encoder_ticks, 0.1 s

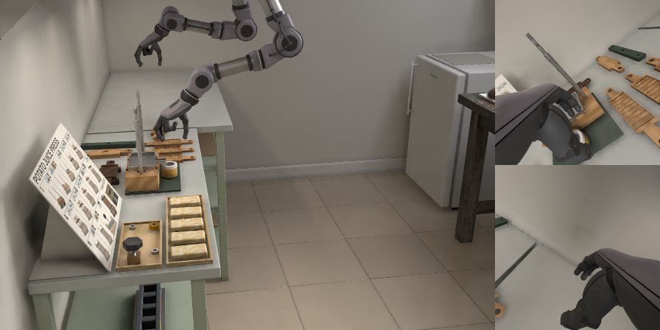R joints -18 7 122 -5 -68 13, 373 -328 256, -2 -8 -100, 99 -16 0, 68, tips 15 5 124, 24 88 125, 5 88 126, -11 40 66, -27 37 59. L joints -31 9 108 6 -40 3, 291 310 132, 0 0 -100, -100 1 0, 60, tips 15 -9 125, 24 -84 125, 5 -84 125, -11 -40 66, -27 -37 60. Torso joints 710. Base. Camera 285 2151 757, -12 -92 -37, -99 14 -2
1840,2131,3431,1988,1274,2193,68,15,5,124,24,88,125,5,88,126,-11,40,66,-27,37,59,1693,2145,3277,2114,1598,2082,60,15,-9,125,24,-84,125,5,-84,125,-11,-40,66,-27,-37,60,710,0,0,2048

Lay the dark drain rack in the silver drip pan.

1841,2125,3430,1985,1274,2190,68,15,5,124,25,89,125,5,88,126,-11,40,66,-27,37,59,1693,2149,3277,2115,1599,2085,59,15,-9,125,24,-84,125,5,-84,124,-11,-40,67,-27,-38,60,710,2,5,2054
